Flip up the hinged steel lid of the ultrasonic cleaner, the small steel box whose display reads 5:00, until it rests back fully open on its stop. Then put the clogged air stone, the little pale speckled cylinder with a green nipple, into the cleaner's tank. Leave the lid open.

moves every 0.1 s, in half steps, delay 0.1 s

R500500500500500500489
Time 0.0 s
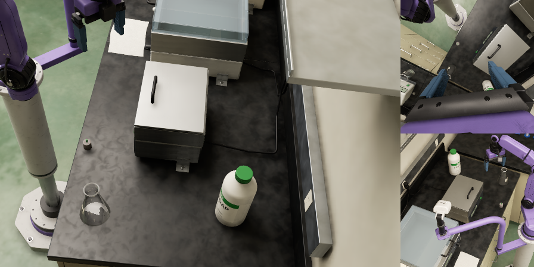C552 R461692460500600500575500566094e399661470

R512516506502508499500
R530540515500520497473
R546560523501530494500
R557574528503536493475
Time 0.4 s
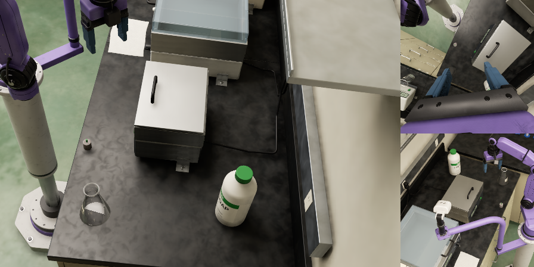C552 R465698462502600500581499559067e400661470

R561582530503540493500
R563584529503542493486
R561584527503540490500
R559586527503540490500
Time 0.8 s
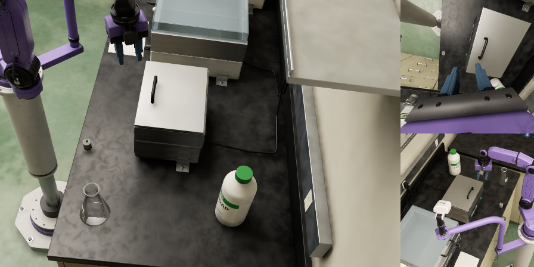C552 R479716468507600501595493531038e406661471

R556584527503540493500
R553584523503538493500
R543578516503532493500
R531568510501524494500
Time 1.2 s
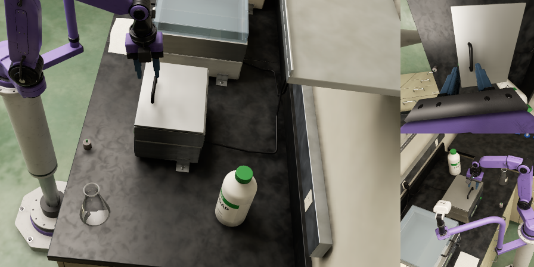C552 R491737474512599500599488500038e419662473

R519556506500514497500
R511548502500506497471
R507534500
R503516500
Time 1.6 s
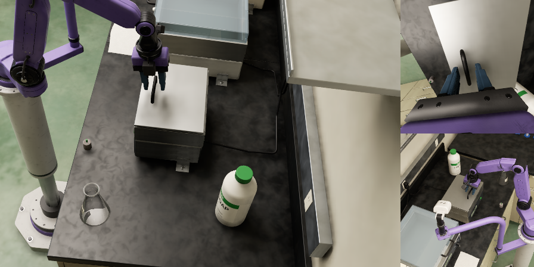C552 R495747475514599499599486494038e425663474

R500506500
hold
hold
hold
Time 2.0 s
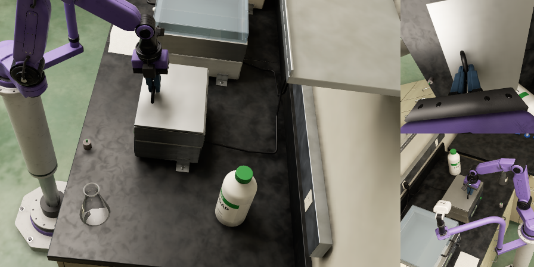C552 R494748475514599499599486494010e425663474

hold
R509474499499500496500
R516448498500500490500
R530428498498500484500
R542420497499498481500
R555422495499498481500
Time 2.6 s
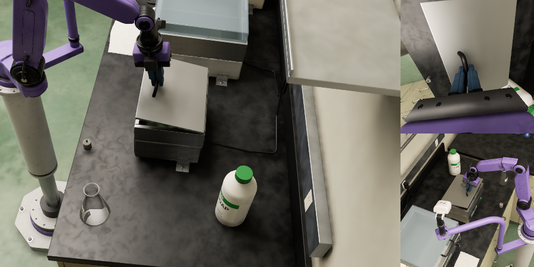C552 R497739475520598499598480494010e422662474

R561432496499498481514
R563446495497498482500
R561458496500498486500
R561466496499498488500
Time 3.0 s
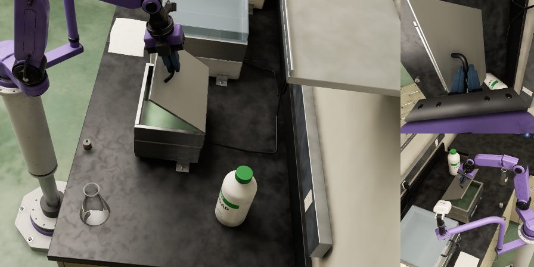C552 R510723474532595498594468494010e425663475

R559472497499498491500
R559476497
R556478497
R538472498500500497500
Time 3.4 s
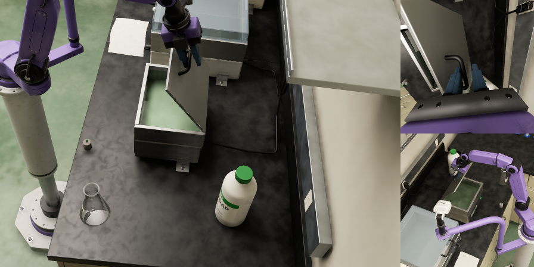C552 R523717473536593498593464495025e436666476

R513460501
R488440501499500496500
R470432502e472492495
R450450502500500497500
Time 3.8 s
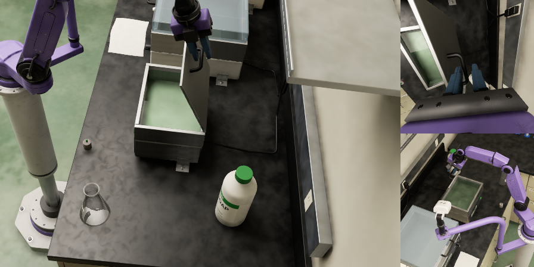C552 R525709473538592498592462494024e436666476

R438476503500500497500
R432504504500500497500
R432524504499500496500
R442536505
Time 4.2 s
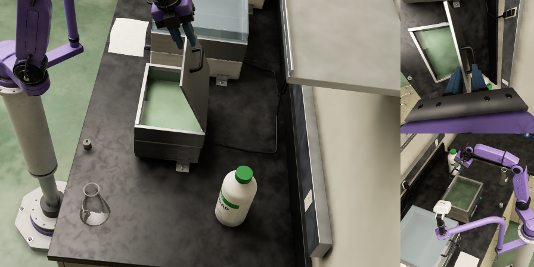C552 R512702474541591498591459494024e422662475

R461542503500500497500
R493544500500500497500
R523538498
R540516498
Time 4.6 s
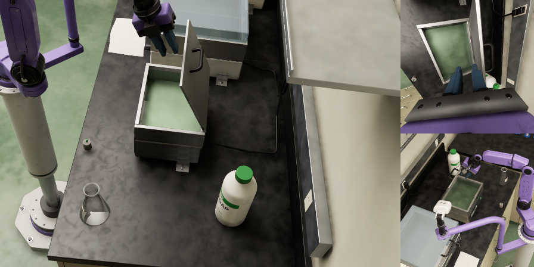C552 R505712474544590498590456495024e414661474

R548492498
R556482497499500498500
R568482496
R570486494
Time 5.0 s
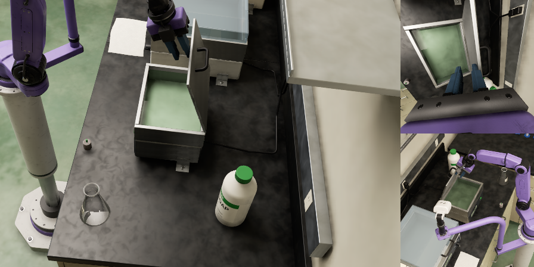C552 R514711474543590497590456495024e422662475

R566492497
R555496495
R542500497
R530502498
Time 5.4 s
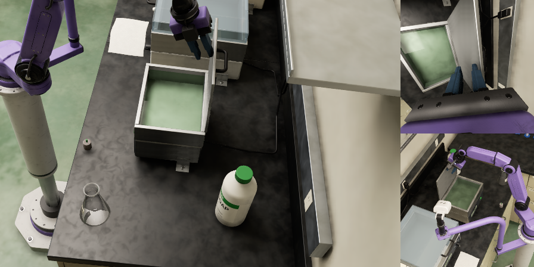C552 R528709473544590497590456495024e436666476

R523502498
hold
hold
hold
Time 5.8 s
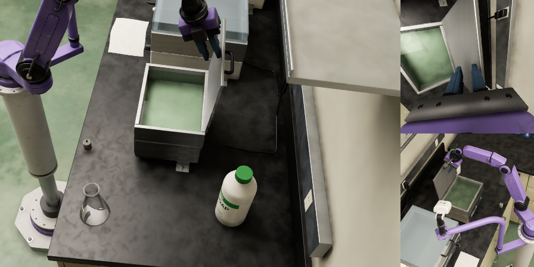C552 R532709473543590497590457495023e441667476

R477516492501498502500
R447534484502494506500
R422546480503492510500
R409550479504490512532
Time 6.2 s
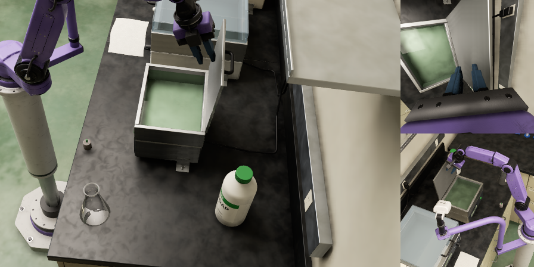C552 R527713471542591499591458496024e436666474

R402552477505488514500
R400552478504488517500
R400554478504488517500
R402554477504488517500
